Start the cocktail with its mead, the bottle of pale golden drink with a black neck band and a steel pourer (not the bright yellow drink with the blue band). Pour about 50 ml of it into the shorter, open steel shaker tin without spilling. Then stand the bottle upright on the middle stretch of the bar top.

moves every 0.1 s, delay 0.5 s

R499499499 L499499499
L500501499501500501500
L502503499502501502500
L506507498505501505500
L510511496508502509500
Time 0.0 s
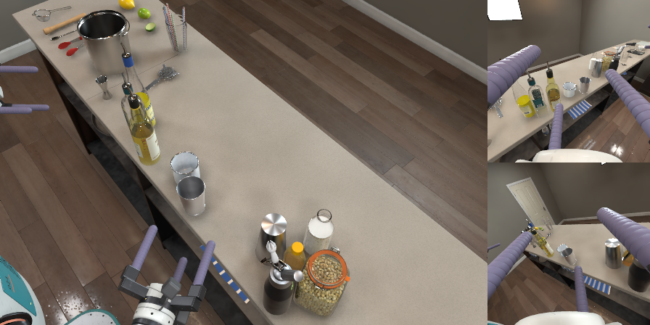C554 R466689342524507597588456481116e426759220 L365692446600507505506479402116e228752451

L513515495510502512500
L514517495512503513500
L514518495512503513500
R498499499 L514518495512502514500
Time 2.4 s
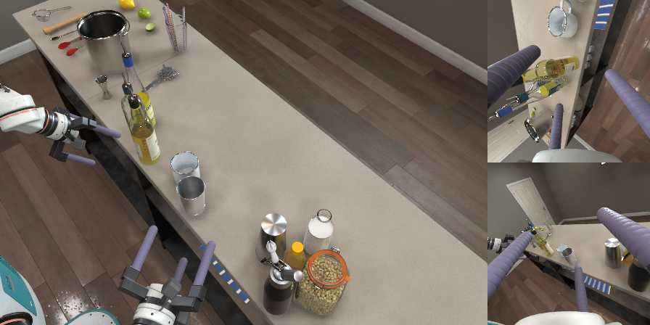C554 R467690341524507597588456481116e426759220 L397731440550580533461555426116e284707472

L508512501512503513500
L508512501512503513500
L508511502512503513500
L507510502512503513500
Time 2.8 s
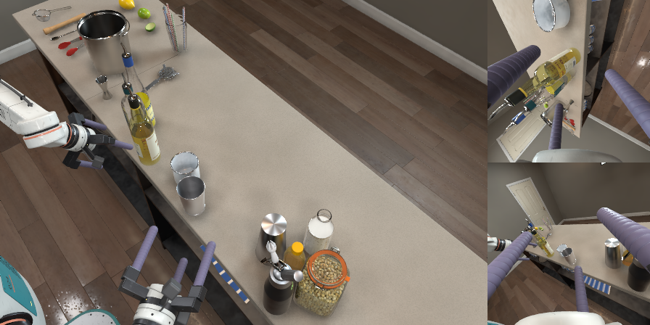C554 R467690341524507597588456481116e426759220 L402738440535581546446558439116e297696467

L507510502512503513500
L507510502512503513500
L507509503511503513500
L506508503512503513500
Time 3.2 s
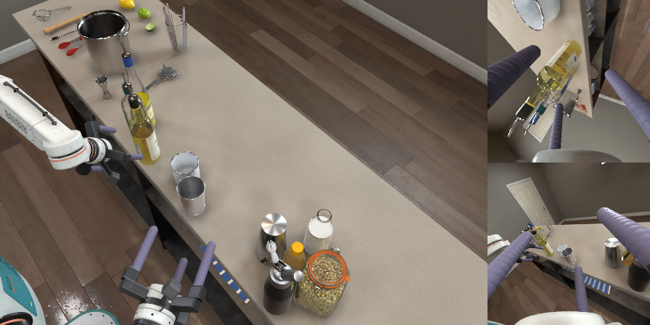C554 R467690341524507597588456481116e426759220 L406743440522578559434556450116e311687458

L506508503512503513500
L506508503512503513500e528497475
L505507504512503513500
L505507505512503513500
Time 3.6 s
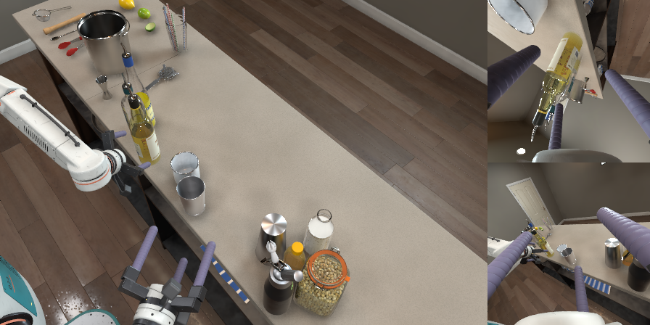C554 R467690341524507597588456481116e426759220 L410748441509569572421549463116e324680448

L505506504512503513500
L505507504512503513500
L506507506511503513500
L506508507511503513500
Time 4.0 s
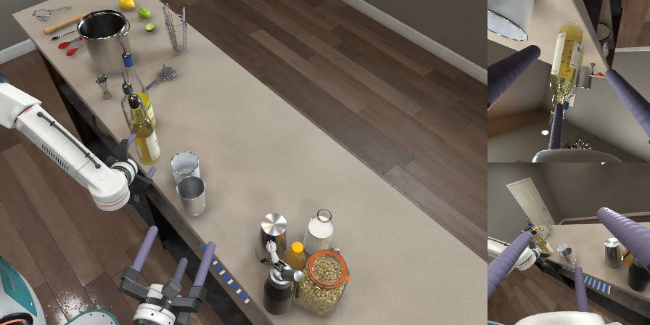C554 R467690341524507597588456481116e426759220 L414752443499554584409535476116e336676436

L506510510511503512500
L505512514511503511500
L504511515507503508500
L501508514503501504500
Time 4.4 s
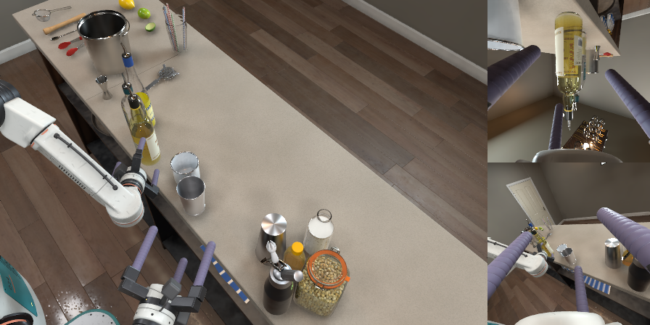C554 R467690341524507597588456481116e426759220 L417756445493536593403518485116e347676423

L498505510
hold
hold
hold
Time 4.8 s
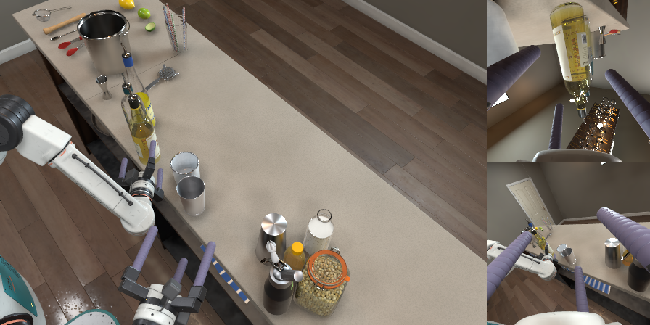C554 R467690341524507597588456481116e426758220 L420761450492519598400502491116e357680413

L499499500
hold
L498499501
L497498501
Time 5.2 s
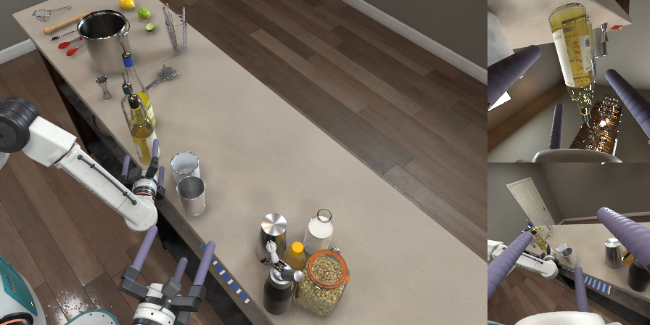C554 R467689341524507597588456481116e426759220 L421763454492517598400500492116e359682413

hold
hold
hold
L498500501
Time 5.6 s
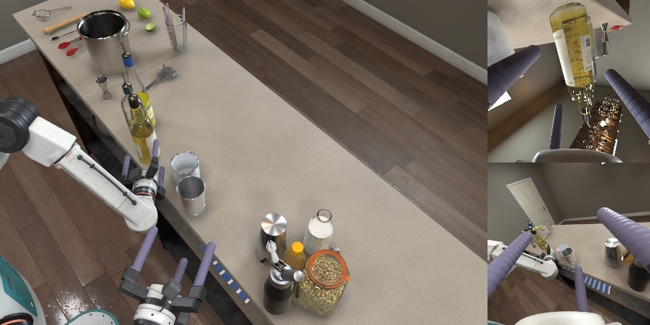C554 R467690341524507597588456481116e426759220 L421763453492517598400500492116e359682413

L498501507
L497502515
L496503526500501500500
L495504535
L495504536
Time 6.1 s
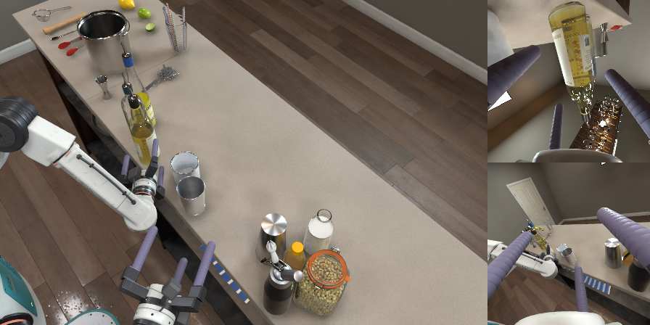C554 R467690341524507597588456481116e426759220 L421763454492518598400500492116e359682413

L496503531
L497502525
L497501520
L497500513
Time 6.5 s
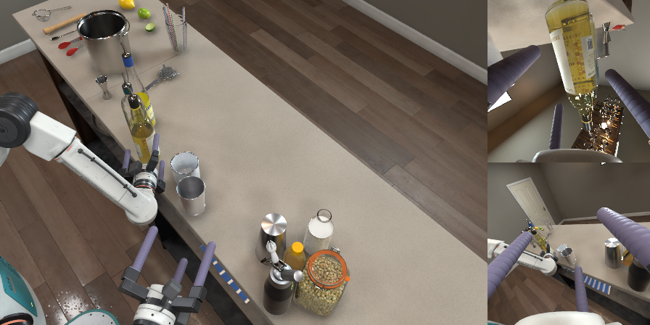C554 R467690341524507597588456481116e426759220 L420764462492517598400500492116e358683417

L497500508500500500460
L497500503500500500460
L498499500500500500460
L498499500500500500460
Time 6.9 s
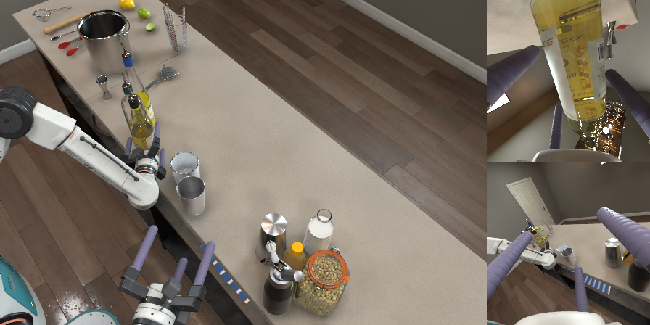C554 R467690341524507597588456481116e426759220 L419766474492518598400500492116e356684425

L498499500500500500490e501503503
L498499500500500500490
L498499500500500500490
hold
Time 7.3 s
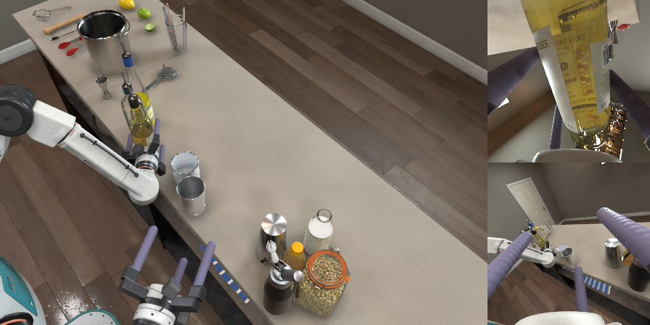C554 R467689341524507597588456481116e426759220 L418766479492517598400500492103e355685427

hold
hold
hold
L498499499
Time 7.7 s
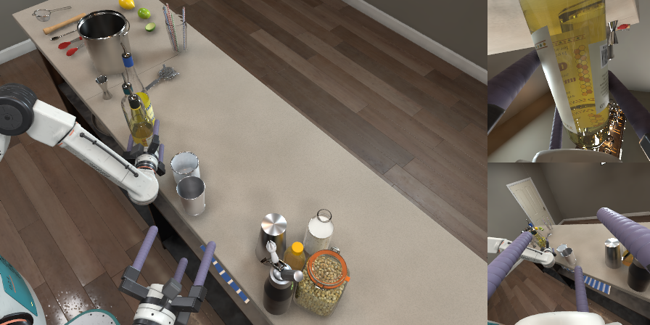C554 R467690341524507597588456481116e426759220 L418766479492517598400500492103e354685428

hold
hold
L498494499
L498489499
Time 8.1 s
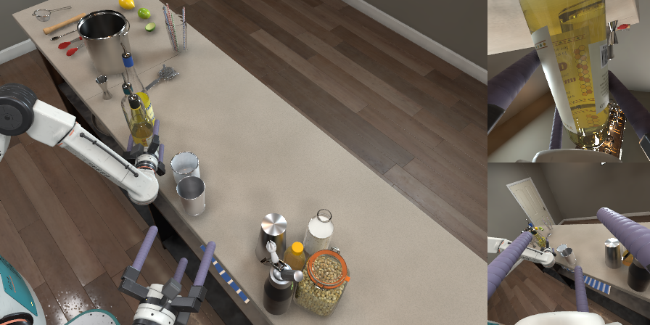C554 R467690341524507597588456481116e426759220 L418766479492517598400500492103e354685428

L498480499
L498475499
L498476500
L498483500
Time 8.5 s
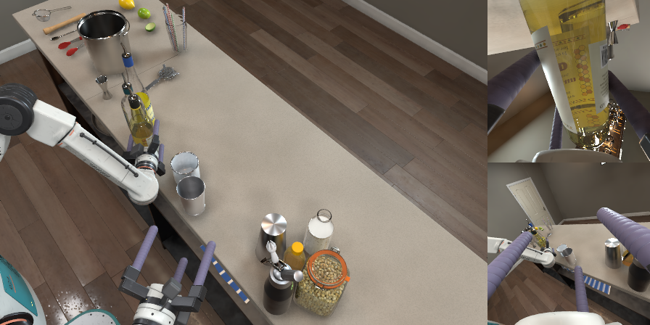C554 R467690341524507597588456481116e426759220 L418766479492517598400500492103e354685428

L498491500
hold
hold
hold
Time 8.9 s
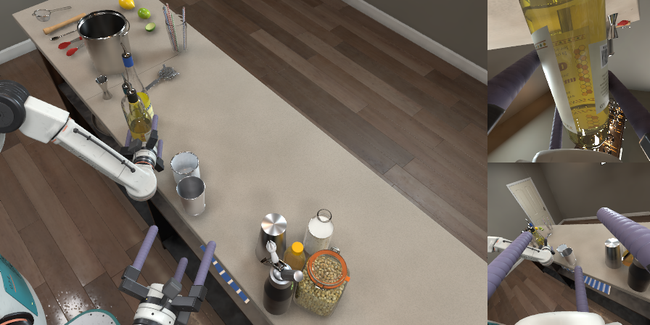C554 R467689341524507597588456481116e426759220 L418759478493518598400500492103e351681427

L498496493
L497495485500501501500
L497495473500504501500
L498495462499507500500
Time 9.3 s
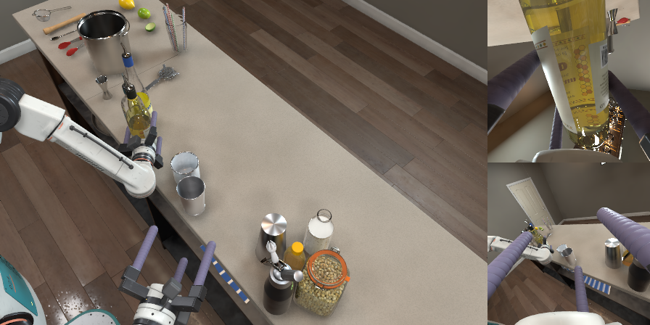C554 R467690341524507597588456481116e426759220 L418756478492518598400500492103e349679426

L501496455497510499500
L504498451494513498500
L506500452492514497500e489496506
L508500455491514496500e491499511
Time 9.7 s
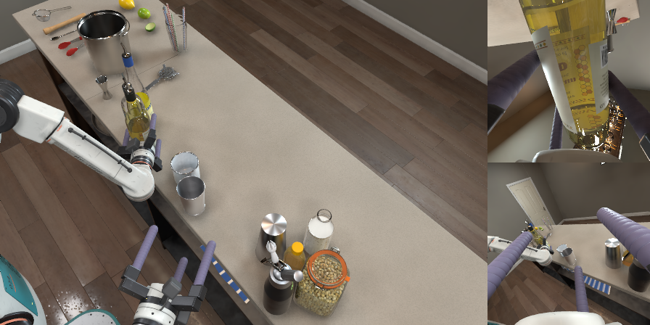C554 R467690342524507597588456481116e426759220 L418756474494517598400500494103e349679424

L511501457490513495500e494501511
L513502458489512495500e497504512
L515502458488512494500e499507513
L517502459488511493500
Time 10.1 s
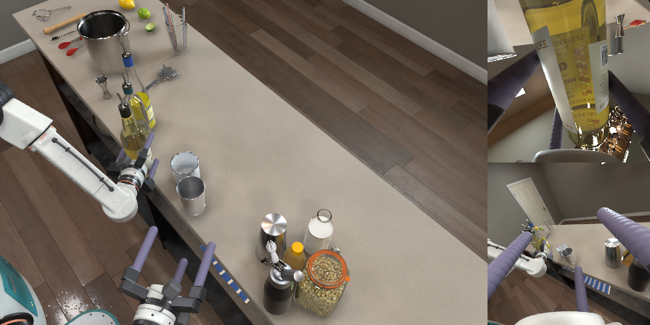C554 R467690341524507597588456481116e426759220 L420755453512524597401503511103e346674420

L519502460488511493500
L521502460488511492500
L523503459488511492500
L526503459489510491500
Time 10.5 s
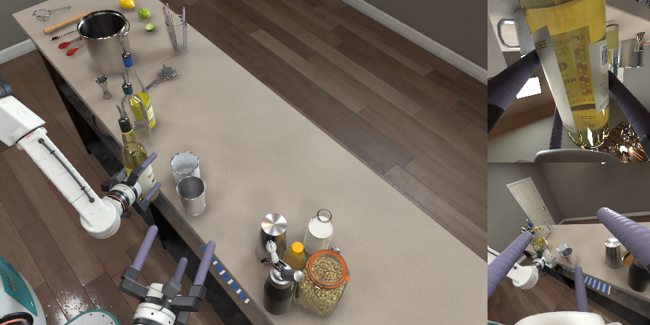C554 R467690342524507597588456481116e426759220 L425757434532536588405514529103e342674425

L529503459489510491500
L531503458489510490500
L533503459489510490500e523525504
L535503460489509490500
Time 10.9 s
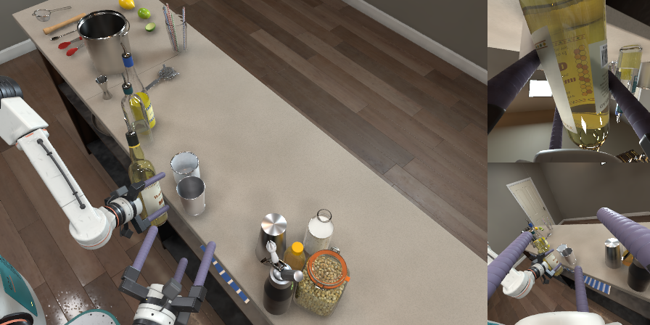C554 R467690341524507597588456481116e426759220 L435759416550546573413531539103e344678430

L537503461489509489500
L538503461490508488500
L538503462490508489500
L538503463491507489500
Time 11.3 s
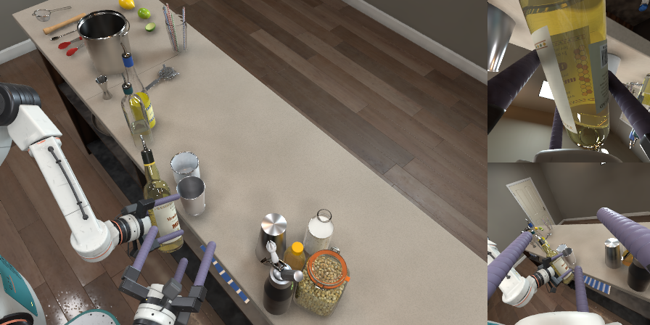C554 R467690341524507597588456481116e426759220 L448762398566549557425550544103e352685432

L536502468492506489500e524531490
L531502472493505491500
L522500481495504494500
L512498489497503496500
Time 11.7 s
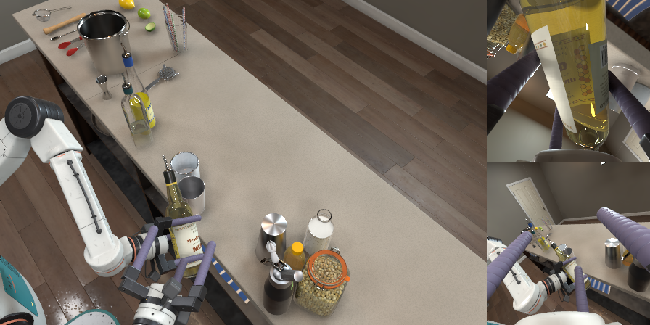C554 R467690341524507597588456481116e426759220 L466765381580544541440568543103e363696430

L504497495
hold
hold
hold
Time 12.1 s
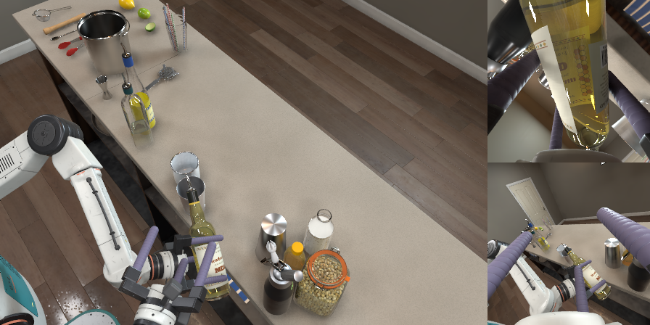C554 R467690341524507597588456481116e426758220 L481767367588537530454580538103e373708426

L498496499497500499500
L498495498494500498500
L498494497491500497500
L497491497487500495500
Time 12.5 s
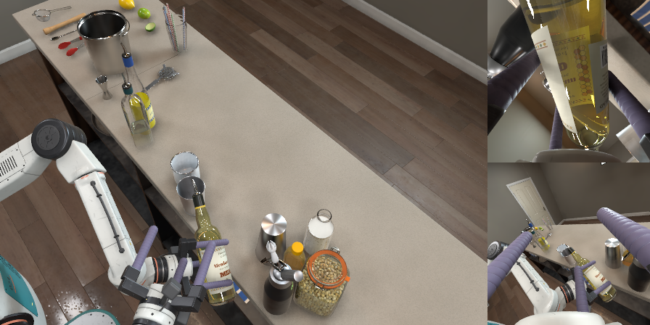C554 R467690341524507597588456481116e426758220 L484767365590535527457582538103e375711424

L497488497485500495500
L497485497484500495500
L497482497484500495500
L498478498484500495500
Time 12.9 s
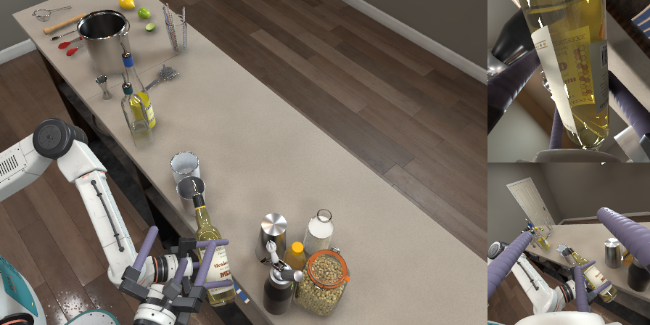C554 R467690341524507597588456481116e426759220 L484767364590535525458585532103e374712426

L498474500484500495500
L497471501484500494500e495516515
L496470503484500494500
L496469506484500495500
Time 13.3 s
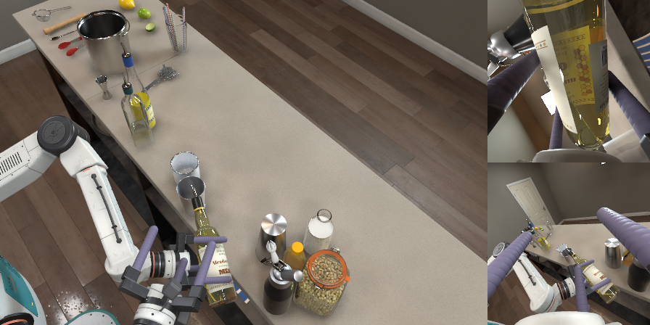C554 R467690341524507597588456481116e426758220 L484762363593533517465593511103e373718432

L495467508485500495500
L494468510485500495500
L494470511485500495500
L494474512487500495500
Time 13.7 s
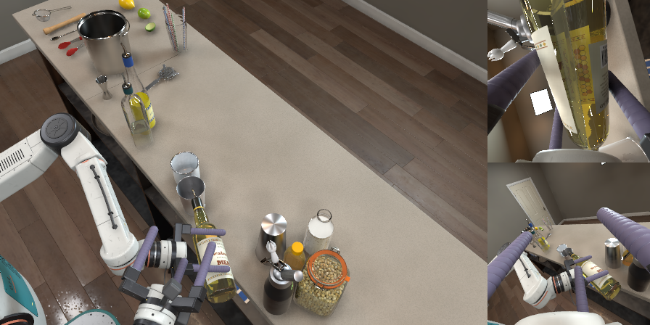C554 R467690341524507597588456481116e426759220 L484752363595529509472595486103e371723439

L494480509491500496500
L496486506494500498500
L497492502497500499500
hold
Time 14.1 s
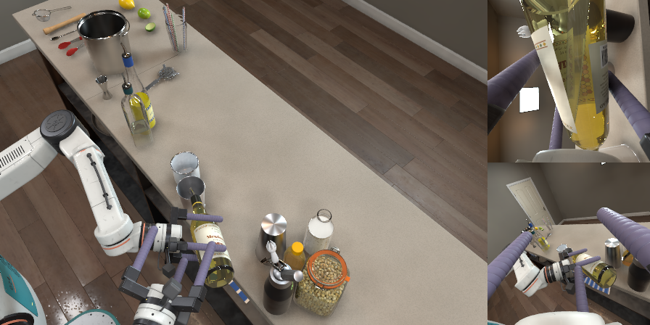C554 R467690341524507597588456481116e426759220 L483741366597524503479591465103e367728446

hold
hold
L497497501
hold
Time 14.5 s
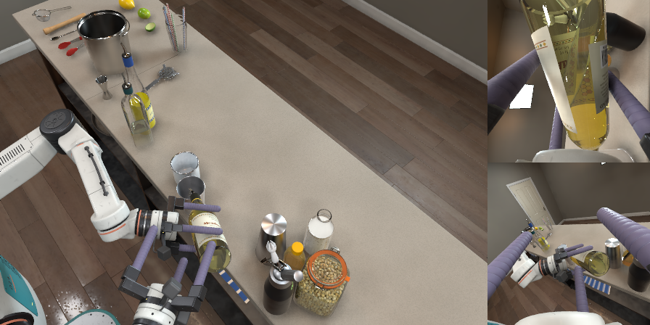C554 R467690341524507597588456481116e426759220 L481732371598519500483585450103e363732451

hold
hold
hold
hold
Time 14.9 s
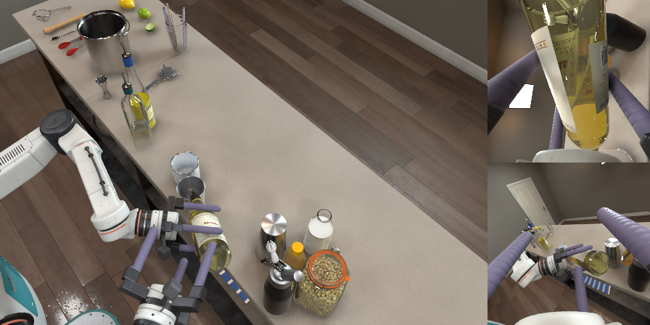C554 R467690341524507597588456481116e426759220 L481733370598519500484585450103e363733451

hold
hold
hold
hold
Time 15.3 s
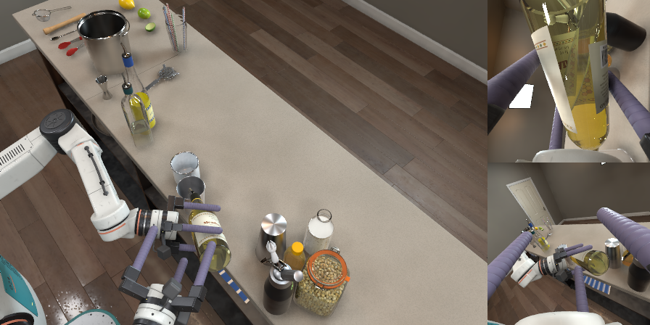C554 R467690341524507597588456481116e426759220 L481733371598519500484585450103e363733451

hold
hold
hold
hold
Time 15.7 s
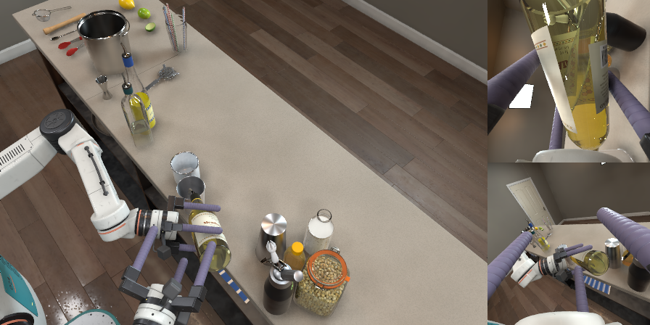C554 R467690341524507597588456481116e426759220 L481733371598519500484585450103e363733451

hold
hold
hold
hold
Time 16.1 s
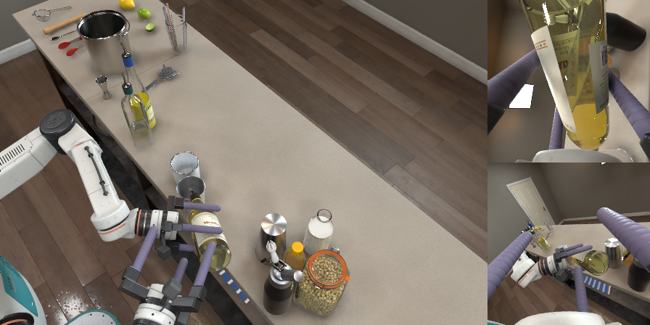C554 R467690341524507597588456481116e426759220 L481733371598519500484585450103e363733451

hold
hold
hold
L498497499501500500500
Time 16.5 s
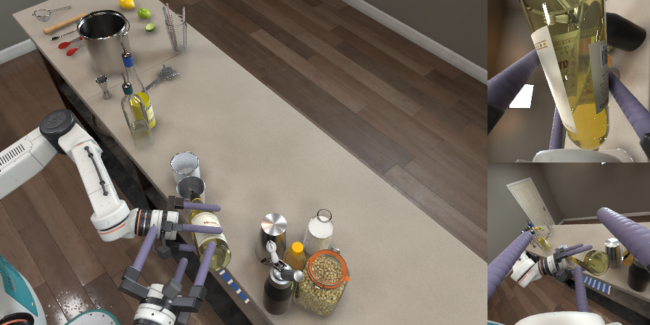C554 R467690341524507597588456481116e426759220 L481733371598519500484585450103e363733451

L498500497503500501500
L499505495505500501500
L500512492509500502500e507497492
L501519489514500504500
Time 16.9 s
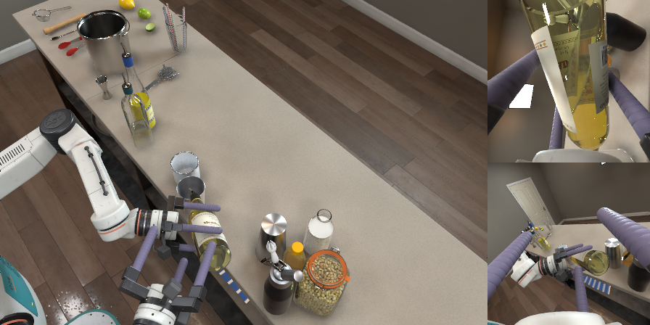C554 R467690341524507597588456481116e426759220 L481733371598519500484585450103e363733451

L501523488516500505500
L501525489516500505500
L500526491516500506500
L499526494516500506500
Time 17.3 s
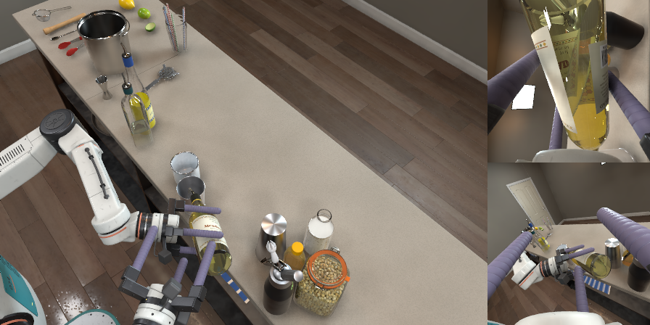C554 R467690341524507597588456481116e426759220 L482735369598520501482587455103e364732450

L498524496516500505500
L498523498516500505500
L497520500516500505500e508493484
L497517502517500505500
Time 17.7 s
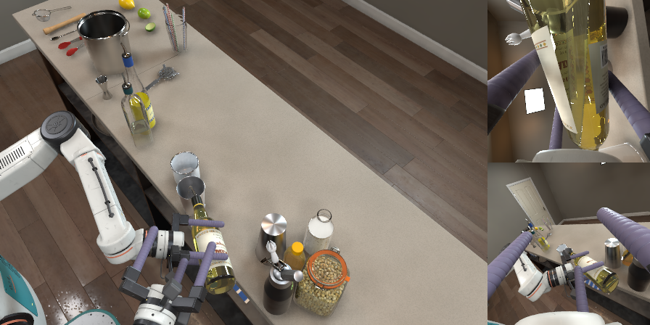C554 R467690341524507597588456481116e426759220 L484747364596526506476594477103e368727444

L497513502516500505500
L498509503515500505500
L498506504515500505500
L497503504514500505500
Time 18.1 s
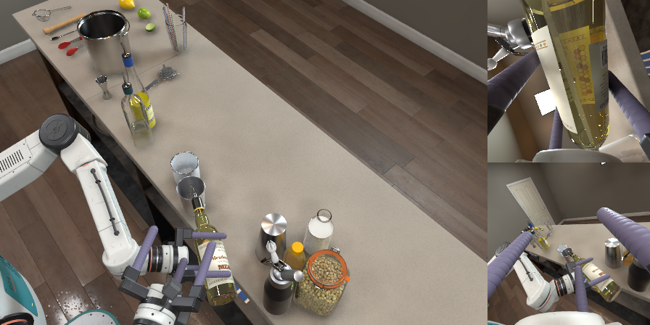C554 R467690341524507597588456481116e426758220 L484759363594531514468595502103e372721436

L497500503510499503500
L497498503506499502500
hold
hold
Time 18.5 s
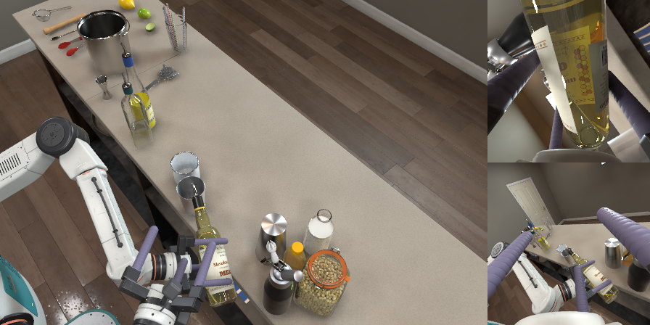C554 R467690341524507597588456481116e426758220 L484766364592534522461589526103e374716429

hold
L497496501502501500500
L496494502504501501500
L494491505507500502500
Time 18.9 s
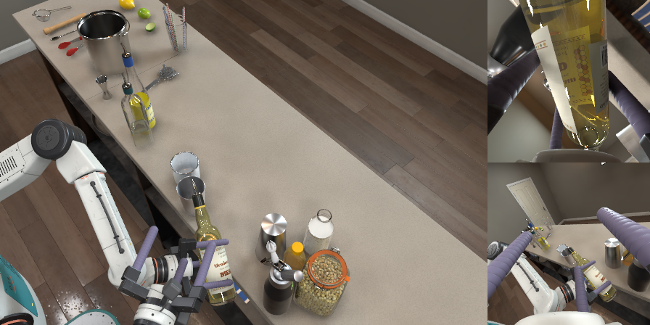C554 R467690341524507597588456481116e426758220 L484767365590535528457582537103e375711424

L492489508511499503500
L491488510514500504500
L491486512515500505500
L492487514515499505500
